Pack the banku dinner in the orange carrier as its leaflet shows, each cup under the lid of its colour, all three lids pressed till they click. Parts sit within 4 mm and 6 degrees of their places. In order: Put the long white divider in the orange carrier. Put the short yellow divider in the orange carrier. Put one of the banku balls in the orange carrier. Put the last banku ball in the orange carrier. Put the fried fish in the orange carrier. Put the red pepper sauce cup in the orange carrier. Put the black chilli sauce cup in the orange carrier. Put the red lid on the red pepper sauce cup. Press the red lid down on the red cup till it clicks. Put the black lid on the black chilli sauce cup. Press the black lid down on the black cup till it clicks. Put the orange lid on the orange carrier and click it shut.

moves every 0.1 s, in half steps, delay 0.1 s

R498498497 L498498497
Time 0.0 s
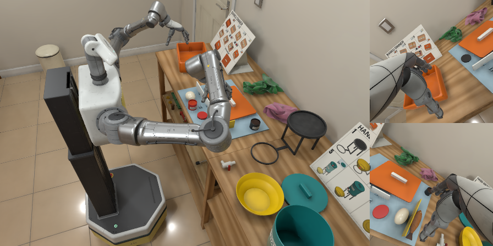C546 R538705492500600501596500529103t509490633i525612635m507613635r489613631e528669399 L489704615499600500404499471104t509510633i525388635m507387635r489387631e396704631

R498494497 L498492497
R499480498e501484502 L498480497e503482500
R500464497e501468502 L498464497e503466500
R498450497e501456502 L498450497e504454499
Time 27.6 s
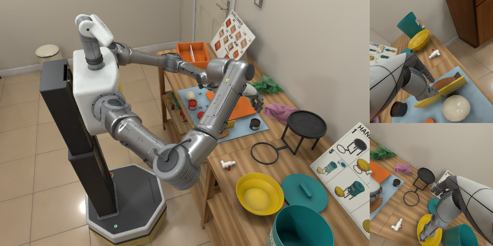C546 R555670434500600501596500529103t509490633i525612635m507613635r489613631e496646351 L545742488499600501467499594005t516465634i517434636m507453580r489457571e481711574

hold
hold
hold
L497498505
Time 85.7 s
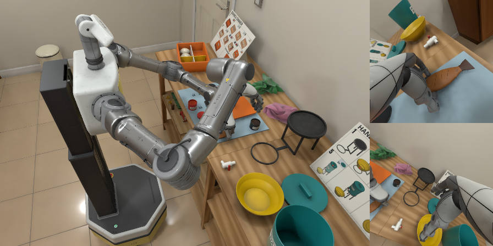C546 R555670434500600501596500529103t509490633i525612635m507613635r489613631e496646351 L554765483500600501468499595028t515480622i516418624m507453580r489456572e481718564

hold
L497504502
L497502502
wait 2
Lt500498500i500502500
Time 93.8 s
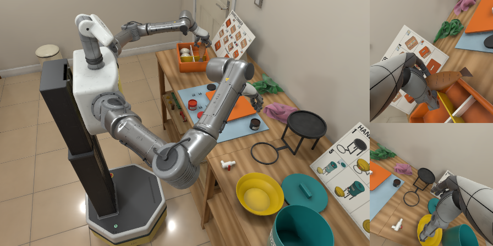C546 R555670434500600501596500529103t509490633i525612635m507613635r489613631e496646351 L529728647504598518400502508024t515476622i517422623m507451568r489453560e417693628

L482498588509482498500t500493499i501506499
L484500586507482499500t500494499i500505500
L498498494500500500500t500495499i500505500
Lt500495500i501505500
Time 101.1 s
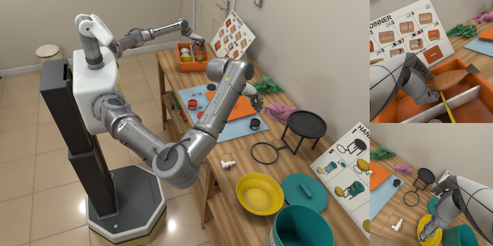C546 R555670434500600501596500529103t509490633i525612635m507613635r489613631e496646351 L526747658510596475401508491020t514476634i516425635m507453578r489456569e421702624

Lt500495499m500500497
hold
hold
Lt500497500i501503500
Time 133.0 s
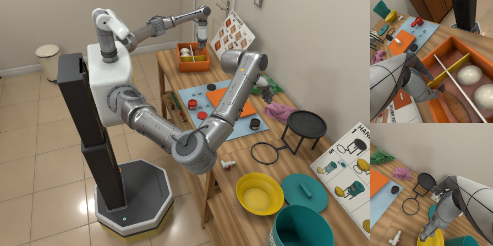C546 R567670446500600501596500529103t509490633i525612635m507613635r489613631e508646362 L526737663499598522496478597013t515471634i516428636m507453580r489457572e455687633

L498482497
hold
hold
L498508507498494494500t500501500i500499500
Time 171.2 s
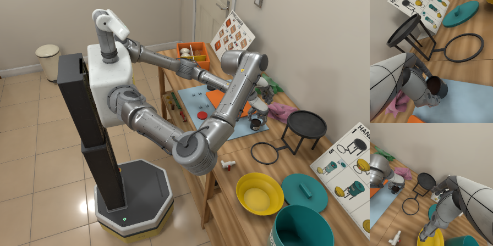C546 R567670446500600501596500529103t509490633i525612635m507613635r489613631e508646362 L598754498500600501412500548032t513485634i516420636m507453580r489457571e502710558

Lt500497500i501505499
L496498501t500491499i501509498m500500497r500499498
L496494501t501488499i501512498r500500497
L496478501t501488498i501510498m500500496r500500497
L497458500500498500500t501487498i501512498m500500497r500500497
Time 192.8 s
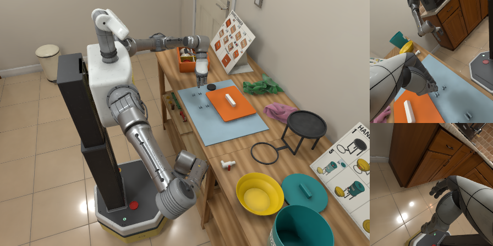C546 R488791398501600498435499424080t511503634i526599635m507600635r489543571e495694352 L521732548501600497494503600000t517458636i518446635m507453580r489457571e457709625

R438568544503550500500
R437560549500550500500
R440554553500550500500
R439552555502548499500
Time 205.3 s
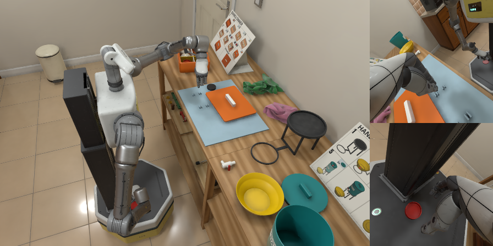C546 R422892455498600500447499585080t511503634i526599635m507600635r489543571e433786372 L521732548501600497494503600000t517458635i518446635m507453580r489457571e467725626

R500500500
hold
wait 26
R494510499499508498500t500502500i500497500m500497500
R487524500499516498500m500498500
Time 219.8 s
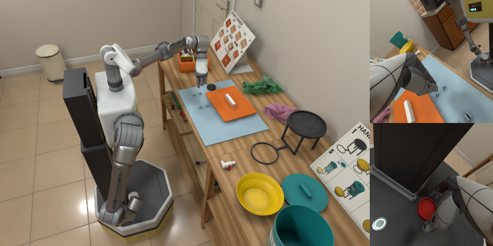C546 R417911455499600500467500595073t511506634i525595636m507595635r489543571e420791384 L521732548501600497494503600000t517458635i518445635m507453580r489457571e467725626

Ri500497500m500495500
Rt500502500i500496500m500495500
Rm500495500
Ri500496500m500495500
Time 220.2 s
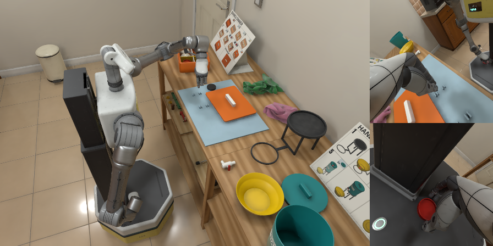C546 R417911455499600500467500595065t512508634i525590636m507588635r489543571e420791384 L521732548501600497494503600000t517458635i518445635m507453580r489457571e467725626

Rt500502500i500496500m500495500
Rt500502500i500496500m500495500
Rt500502500i501495500m500495500 Li500501500
Rt501503500i501495500m500495500
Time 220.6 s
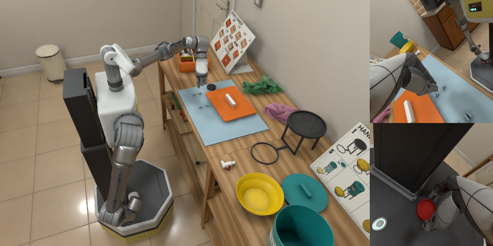C546 R417911455499600500467500595057t512510634i525585636m507582635r489543571e420791384 L521732548501600497494503600000t517458635i518445635m507453580r489457571e467725626

Rt500499500i500494500m500499500 Lt501488496i501509497m500500498r500500499
Ri500494500 Lt502486496i502512496m500500496r500500497
Rt500500499i500499499m500499499 Lt501487496r500500497
Rt500507499i500498499m500497499r500500499 Lt501491497i501507497m500500497r500500497
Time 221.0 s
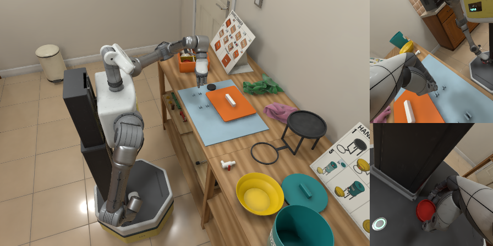C546 R417911455499600500467500595055t512508634i526580636m507580636r489543571e420791384 L521732548501600497494503600000t517456635i518445636m507453577r489457569e467725626

Rt501508499m500497499r500500497 Lt501494498i501504499m500500497r500499497
Rt501508500i499497500m500496500r500500497 Lt500498499i500500501m499500500r500499500
Rt500507500i499496500m500495499r500500497 Lm500500503r500500502
Rt500506500r500500497 Lt501489497i501508497m500500502
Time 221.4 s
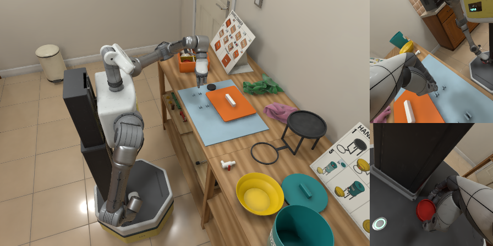C546 R417911455499600500467500595053t512510634i526580635m507579635r489543568e420791384 L521732548501600497494503600000t517457635i518444636m507453575r489456567e467725626

Rt500507500r500500497 Lt502487496i502511496m500500498r500500498
Lt501497499i499500500
Rt500507500r500501498 Li500499500m500500501r500500501
Lm500500503
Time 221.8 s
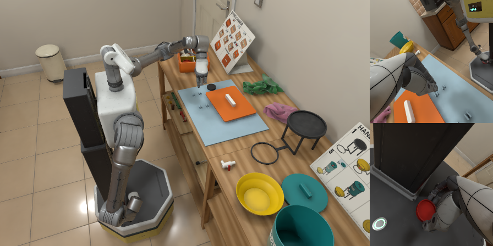C546 R417911455499600500468500595053t512510634i526580636m507578635r489543565e420791384 L521732548501600497494503600000t517458635i518445635m507453575r489456566e467725626

R499496498 Lt501489497i501508497m500500502r500500502
R499492498 Lt501496499i500499500m500500501r500500501
R500490500 Lm500500502r500500502
R500490500
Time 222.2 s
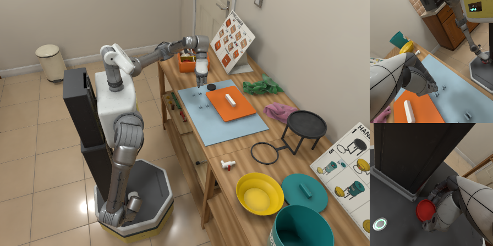C546 R416910455499600500468500595053t512510634i526579636m507578635r489544564e420791384 L521732548501600497494503600000t517459635i518446635m507453578r489456569e467725626

hold
Lm500500501
R498498501 Lr500500501
hold
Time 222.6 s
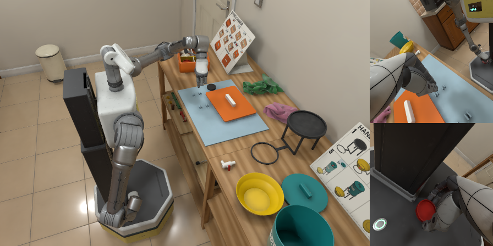C546 R417909455499600500468500595053t512510634i526579636m507578635r489544564e421791382 L521732548501600497494503600000t517459635i518446635m507453580r489456570e467725626

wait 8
Rt500508500r500501500
Rt500508500
Rt500507500
Rt500507500
Rt500507500
Rt500508500
Rt500507500i500495500m500496500
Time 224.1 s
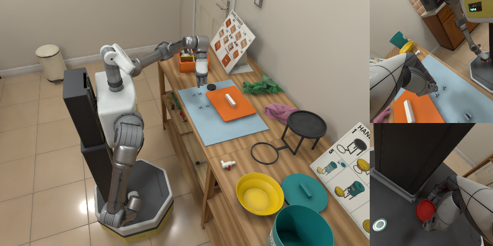C546 R416909455499600500468500595051t512511634i526579636m507577635r489545564e421790382 L521732548501600497494503600000t517459635i518446635m507453580r489456571e467725626

Rt500505499i500495499m500496500
Rt500502500i501500500m500501501r500498507
Rt501504500i500498500m500499501
Rt501505501i500497501m500496501
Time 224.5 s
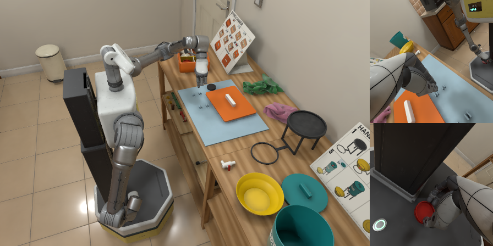C546 R416909455499600500468500595037t513519634i526573635m507573635r489544566e421790382 L521732548501600497494503600000t517459635i518446635m507453580r489456571e467725626

Rt501506500i500496500r500500502
Rt501506500i500495500m500494500
Rt501506500i500494500m500494500
Rt501505500m500494500
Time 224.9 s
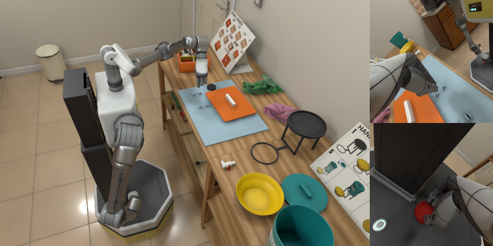C546 R416909455499600500468500595027t514525634i526570635m507568636r489543571e421790382 L521732548501600497494503600000t517458635i518446635m507453580r489456571e467725626

Rt501505500i500494500m500494500
Rt501505500i500494500m500494500
Rt501505500i500494500m500494500
Rt501505500i500494499m500494499
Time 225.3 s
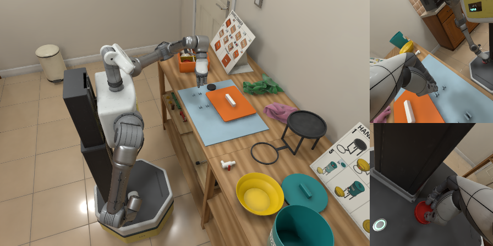C546 R416909455499600500468500595013t515532634i526562636m507560636r489543571e421790382 L521732548501600497494503600000t517458635i518446635m507453580r489456571e467725626

Rt501505500i500494499
Rt501505500i500496500
Rt501505500
Rt501505500
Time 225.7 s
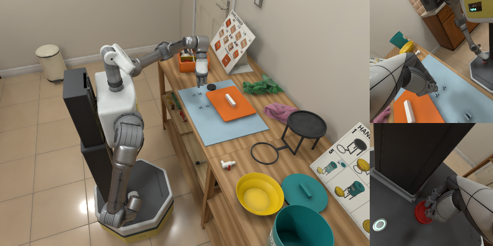C546 R416909455499600500467500595000t517538634i526555635m507555635r489543571e421790382 L521732548501600497494503600000t517458635i518446635m507453580r489456571e467725626

Rt501505500
Rt501504500
Rt500502499i499498499m500499500
Rt500505498i499497499m500497499r500500497
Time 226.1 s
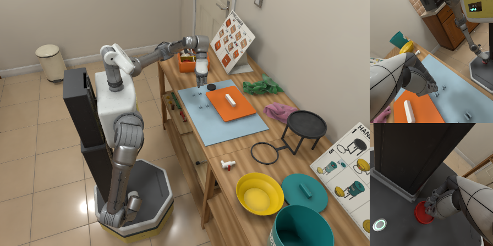C546 R416909455499600500468500595000t517543635i526555636m507554635r489543571e421790382 L521732548501600497494503600000t517458635i518446635m507453580r489456571e467725626

Rt500505498
Rm500498499r500500497
Rt500505499r500500497
Rt500505499r500500497
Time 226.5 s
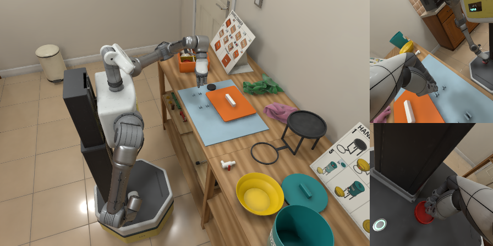C546 R416909455499600500468500595000t517544634i526554636m507553635r489543568e421790382 L521732548501600497494503600000t517458635i518446635m507453580r489456571e467725626

Rt500505499r500501497
Rt500505498
Rt500505498r500501498
Rt500505498r500501499
Rt500504499
hold
Rt500505499
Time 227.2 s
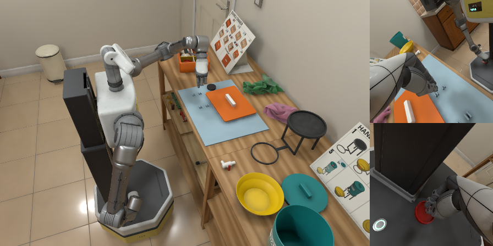C546 R416909455499600500468500595000t517544634i526555636m507553635r489545564e421790382 L521732548501600497494503600000t517458635i518446635m507453580r489456571e467725626

Rt500505498
Rt500505498
Rt500504498
hold
Rt500505499
Rt500505499
Rt500505499
Rt500505498
Rt500505498
Rt500504498
hold
hold
Rt500505499
Rt500505499
Rt500505499
Rt500505499
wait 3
Rt500504498
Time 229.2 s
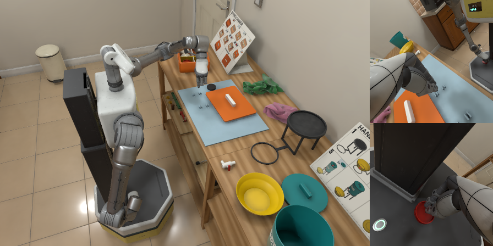C546 R416909455499600500468500595000t518544634i526555636m507553635r489545564e421790382 L521732548501600497494503600000t517458635i518446635m507453580r489456571e467725626

Rt500504498
Rt500505498
Rt500505499
Rt500505499
Rt500505499
Rt500505498
Rt500504498
Rt500504498
hold
Rt500505499
Rt500505499
Rt500505499
hold
Rt500505498
Rt500505498
Rt500504498
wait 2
Rt500505499
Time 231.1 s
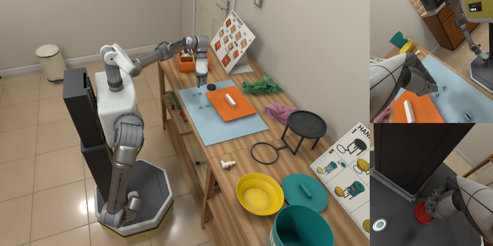C546 R416909455499600500468500595000t518544634i526555636m507553635r489545564e421790382 L521732548501600497494503600000t517458635i518446635m507453580r489456571e467725626

Rt500505499
Rt500505499
Rt500505499
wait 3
Rt500504499
Rm500499500r500500501
hold
Rt500503498i499498499r500499502
Rt500503499m500499499
Rt500504499i499497499
Rt500505499m500499499
Rt500505498r500501499
hold
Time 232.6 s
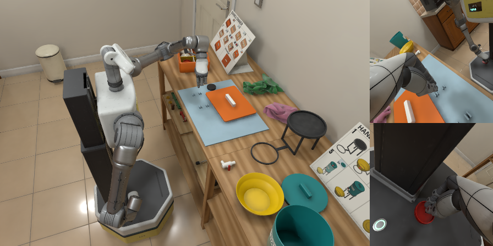C546 R416909455499600500468500595000t518545634i526555636m507554635r489545565e421790382 L521732548501600497494503600000t517458635i518446635m507453580r489456571e467725626

Rt500504498r500500499
Rt500505498r500500499
hold
Rt500505499
Rt500505499
Rt500505499
Rt500505498r500500499
Rt500505498
Rt500505498
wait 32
R500498500t500502499i500500499m500501500r500500501
R500496500t498488501i502513501m501515502r500499503
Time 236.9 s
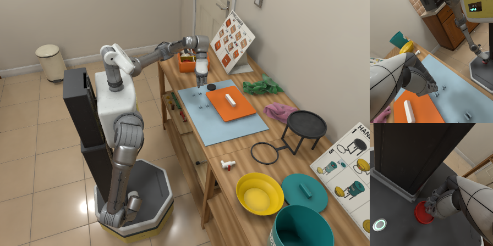C546 R416909455499600500468500595000t518545634i526555636m507554635r489545563e421790382 L521732548501600497494503600000t517458635i518445635m507453580r489456571e467725626

R500496497t495471501i502533502m502530502r500499506
Rt494466500i500534500m499530500r500499506
R500500497500498500500i498523498m499524499r500499505
hold
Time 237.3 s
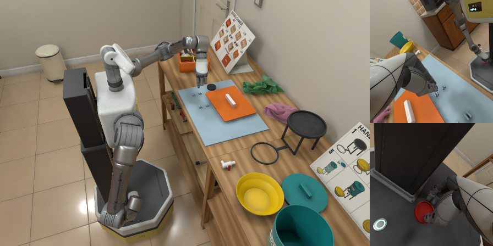C546 R417908455499600500467500595047t513519635i527584637m508581637r489544569e422790382 L521732548501600497494503600000t517458635i518445635m507453580r489456571e467725626

Rr500500501
R500500497501498502500
hold
R500500497500498500500
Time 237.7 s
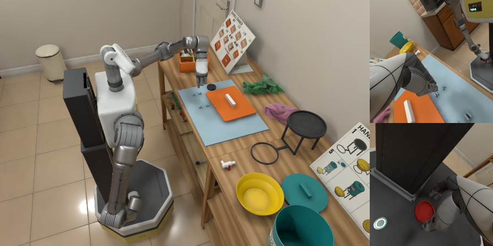C546 R417908455499600500466500594068t512509634i526593635m507593636r489543571e422790381 L521732548501600497494503600000t517458635i518445635m507453580r489456571e467725626

R500500497
R500500497 Li499500500
R500500497500498500500
R499500496 Lt501488497i501508498r500500499
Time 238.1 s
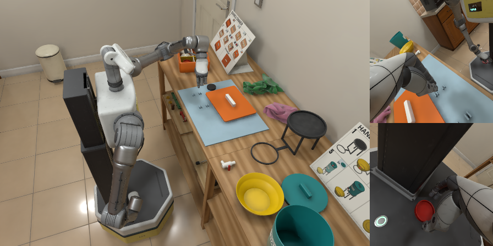C546 R417908454498600500465499594068t512509634i526593635m507593636r489543571e423790381 L521732548501600497494503600000t517458635i518445635m507453580r489456571e467725626

Lt502484495i503514495m500500496r500500497
Lt501486495i502513495r500500497
Lt501489496i501510496r500500497
Lt500498499i499500500m500500497r500500497
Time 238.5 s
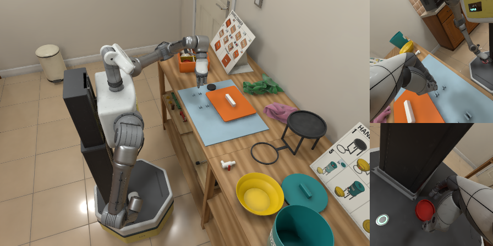C546 R417908454498600500464499593068t512509634i526593635m507593636r489543571e423790381 L521732548501600497494503600000t517456635i519445635m507453577r489456569e467725626

Lm501500500r500500499
Lm500500502r500500502
Lt502484495i503513495m500500501r500500501
Lt502484495i503514495m500500497r500499497
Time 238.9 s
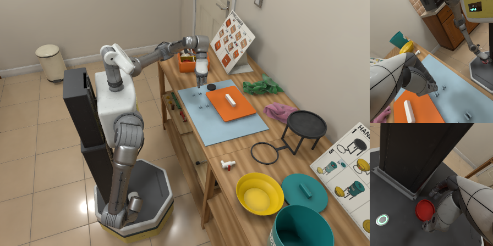C546 R417909454498600500464500593068t512509634i526593635m507593636r489543571e423790381 L521732548501600497494503600000t517457635i518444636m507453576r489456567e467725626

R500504500 Lt502485495r500500497
R500510500 Lt501488496i500512496m500500497r500500497
R498510501 Lt501490497i500510496m500500497r500499497
R498508501 Lt501492498i500508498m500499498r500499498
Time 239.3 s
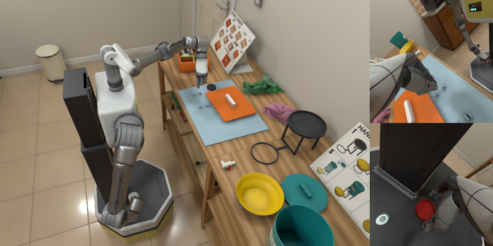C546 R417910454498600500464500593068t512509634i526593635m507593636r489543571e422791382 L521732548501600497494503600000t518455635i520444636m507453573r489456565e467725626

R502506499500498500500 Lt500498499i499500500m500500502r500500502
R506502498500496500500 Lm500500505r500501505
R511500494500492500500 Lt501489497i501510497m500500504r500501504
R514500489500490500500 Lt502485495i503514495m500500499r500500499
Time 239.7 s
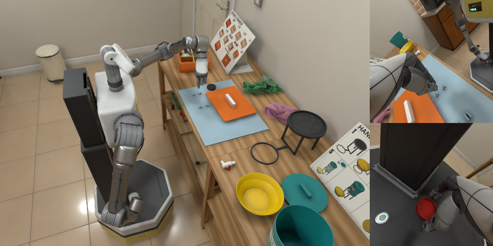C546 R418911454498600500463499593068t512509634i526593635m507593636r489543571e423791383 L521732548501600497494503600000t517456635i518443636m507453574r489455566e467725626

R520500487500486500500 Lt501487496i502512496m500500497
R523500487500484500500 Lt501491497i501509497m500500497r500499497
R523500487500484500500 Lt501492497i500508497m500500499r500500499
R512500493500490500500 Lt501493498i501507498m500500501r500500501
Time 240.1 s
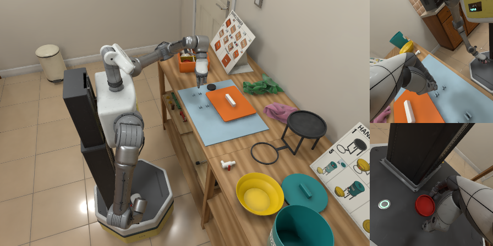C546 R422911451499600500454500589068t512509634i526593635m507593636r489543571e430792381 L521732548501600497494503600000t518455635i518444636m507453573r489455564e467725626

Lt500498499i500501500m500500503r500501503
Lm500500505r500501504
Lt501491497i501506498r500501503
Lt502486496i502512496m500500499r500500499
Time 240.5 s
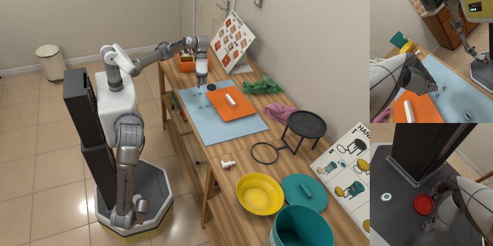C546 R423911450499600500450500587068t512509634i526593635m507593636r489543571e433792381 L521732548501600497494503600000t517457635i518444636m507453575r489456567e467725626

Lt501488496i501510496m500500497r500500497
Lt501497499i500501500m500500498r500499498
Lt500498499i500499500m500500502r500500502
Li500499500m500500504r500500504
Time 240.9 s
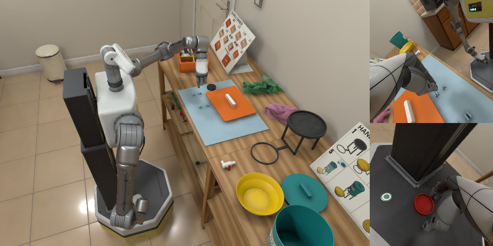C546 R423911450499600500450500587068t512509634i526593635m507593636r489543571e433792381 L521732548501600497494503600000t517457635i518446635m507453574r489456566e467725626

Lt501494499i500502500
Lt501496499i500499500m500500502r500500502
Lt501488496i501508497
Lt502485495i503514495m500500497r500500497
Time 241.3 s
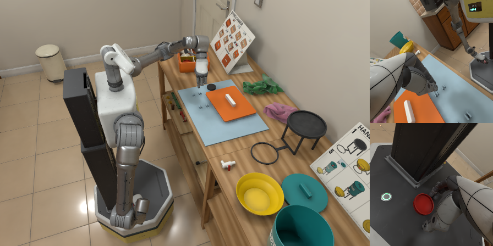C546 R423911450499600500450500587068t512509634i526593635m507593636r489543571e433792381 L521732548501600497494503600000t517457635i518443636m507453578r489456570e467725626

R497498500500498500500 Lt502485495i503515495
R493496501501492502500 Lt501486495m500500497r500500497
R487494500503484500500 Lt501490497i500511496m500500497r500500497
R483496495502480499500 Lt501493498i500507498m500500497r500500497
